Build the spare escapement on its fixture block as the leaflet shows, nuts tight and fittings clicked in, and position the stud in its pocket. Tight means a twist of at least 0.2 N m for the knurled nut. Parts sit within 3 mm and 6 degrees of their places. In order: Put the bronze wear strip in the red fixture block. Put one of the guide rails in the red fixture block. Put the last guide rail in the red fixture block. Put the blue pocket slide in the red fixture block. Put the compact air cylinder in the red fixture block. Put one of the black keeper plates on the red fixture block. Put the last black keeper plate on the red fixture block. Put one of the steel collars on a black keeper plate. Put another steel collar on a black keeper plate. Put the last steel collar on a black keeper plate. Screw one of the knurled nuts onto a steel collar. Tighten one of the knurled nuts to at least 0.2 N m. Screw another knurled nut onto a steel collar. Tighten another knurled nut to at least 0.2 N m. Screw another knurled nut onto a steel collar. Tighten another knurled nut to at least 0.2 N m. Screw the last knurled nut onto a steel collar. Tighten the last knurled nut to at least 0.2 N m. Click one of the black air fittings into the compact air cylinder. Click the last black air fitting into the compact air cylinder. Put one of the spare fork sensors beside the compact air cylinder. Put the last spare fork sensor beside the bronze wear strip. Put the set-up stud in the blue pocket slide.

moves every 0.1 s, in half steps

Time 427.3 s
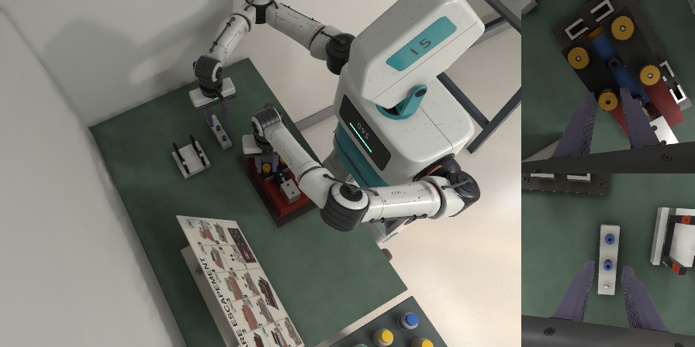C565 R455802436502600500409502458038e492742501 L496795390500600499599500514034e537712327

L500498500500488500500
hold
L500500500500500500466
hold
hold
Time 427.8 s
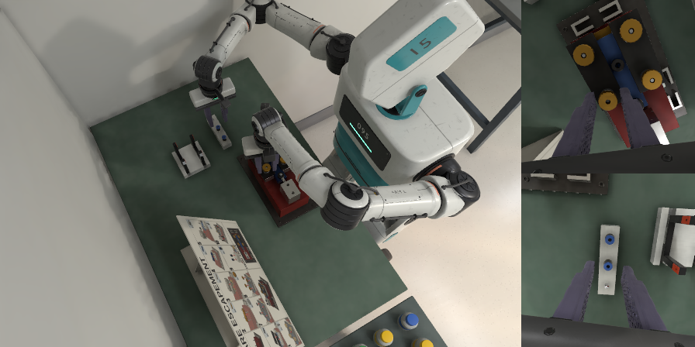C565 R455802436502600500409502458038e492742501 L496795389500600499598500520034e537711327

hold
hold
hold
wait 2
L500500500500516500500
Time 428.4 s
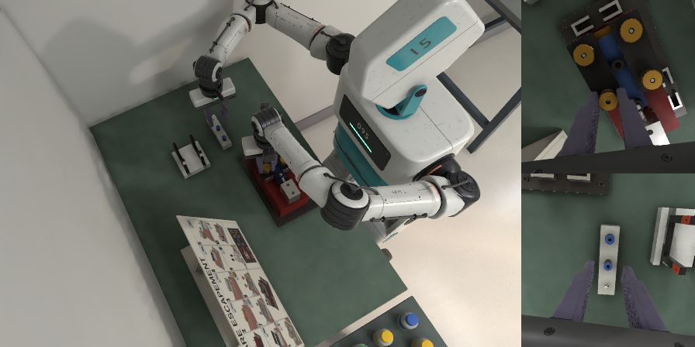C565 R455802436502600500409502458038e492742501 L496795389500600499598500520025e537711327

L502502501500534500500
L502502501500552500500
L502502501500570500500
L502502501500586500500
